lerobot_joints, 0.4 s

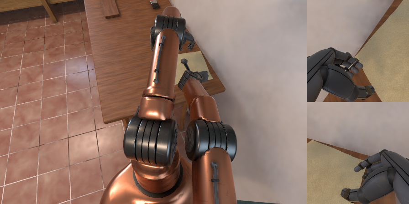R joints -67 100 -1 41 104 -32 -36, 360 499 839, 7 63 -77, 99 -11 -1, 25, tips 12 13 104, 13 65 106, 5 36 62, -8 34 55. L joints 59 55 -15 48 -132 -56 82, 381 689 841, 0 1 -100, -99 11 0, 38, tips 13 -14 104, 18 -65 105, 4 -64 105, -11 -64 102. Torso joints 102. Camera 0 64 1475, 14 47 -87, 96 -29 0
{"right_j1.pos": -66.8, "right_j2.pos": 99.7, "right_j3.pos": -0.9, "right_j4.pos": 41.2, "right_j5.pos": 104.2, "right_j6.pos": -31.7, "right_j7.pos": -35.6, "right_grip.pos": 31, "right_thumb_x.pos": 12.0, "right_thumb_y.pos": 12.9, "right_thumb_z.pos": 104.3, "right_index_x.pos": 12.9, "right_index_y.pos": 65.1, "right_index_z.pos": 105.8, "right_middle_x.pos": 5.3, "right_middle_y.pos": 36.3, "right_middle_z.pos": 62.4, "right_ring_x.pos": -8.3, "right_ring_y.pos": 34.2, "right_ring_z.pos": 55.2, "left_j1.pos": 58.8, "left_j2.pos": 55.1, "left_j3.pos": -14.9, "left_j4.pos": 48.4, "left_j5.pos": -131.5, "left_j6.pos": -55.6, "left_j7.pos": 81.6, "left_grip.pos": 47, "left_thumb_x.pos": 12.6, "left_thumb_y.pos": -14.0, "left_thumb_z.pos": 104.4, "left_index_x.pos": 17.5, "left_index_y.pos": -64.6, "left_index_z.pos": 105.4, "left_middle_x.pos": 3.5, "left_middle_y.pos": -64.3, "left_middle_z.pos": 105.5, "left_ring_x.pos": -10.6, "left_ring_y.pos": -64.3, "left_ring_z.pos": 102.3, "t1.pos": 102.5}

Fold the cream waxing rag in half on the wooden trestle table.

{"right_j1.pos": -66.8, "right_j2.pos": 99.6, "right_j3.pos": -1.1, "right_j4.pos": 41.6, "right_j5.pos": 104.0, "right_j6.pos": -31.6, "right_j7.pos": -35.1, "right_grip.pos": 28, "right_thumb_x.pos": 12.2, "right_thumb_y.pos": 14.9, "right_thumb_z.pos": 104.3, "right_index_x.pos": 12.0, "right_index_y.pos": 64.0, "right_index_z.pos": 104.8, "right_middle_x.pos": 5.3, "right_middle_y.pos": 36.3, "right_middle_z.pos": 62.6, "right_ring_x.pos": -8.3, "right_ring_y.pos": 34.2, "right_ring_z.pos": 54.8, "left_j1.pos": 58.7, "left_j2.pos": 55.2, "left_j3.pos": -14.9, "left_j4.pos": 48.5, "left_j5.pos": -131.4, "left_j6.pos": -55.3, "left_j7.pos": 81.5, "left_grip.pos": 47, "left_thumb_x.pos": 12.8, "left_thumb_y.pos": -14.1, "left_thumb_z.pos": 104.4, "left_index_x.pos": 17.4, "left_index_y.pos": -64.5, "left_index_z.pos": 105.4, "left_middle_x.pos": 3.5, "left_middle_y.pos": -64.5, "left_middle_z.pos": 105.5, "left_ring_x.pos": -10.6, "left_ring_y.pos": -64.7, "left_ring_z.pos": 102.4, "t1.pos": 102.5}
